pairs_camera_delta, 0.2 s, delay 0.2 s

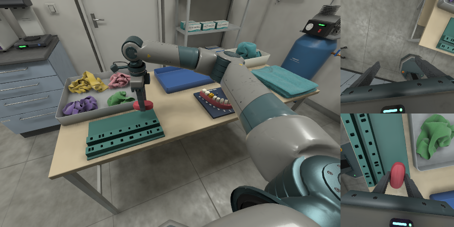R -130 -43 666, 0 72 70, -3 -69 72, 51. L -552 137 221, 0 72 69, 68 -50 53, 128. Base. Head -28 44. Camera 518, 0 -72 -69

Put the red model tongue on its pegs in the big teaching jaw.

R: position x=+98 y=-43 z=+4 rotation rx=+0.0 ry=+12.7 rz=+12.3 grip=-10 | L: position x=+1 y=-1 z=+0 | base forward=+0 left=+0 turn_left=+0.0 | head pan=+0.1 tilt=+0.0
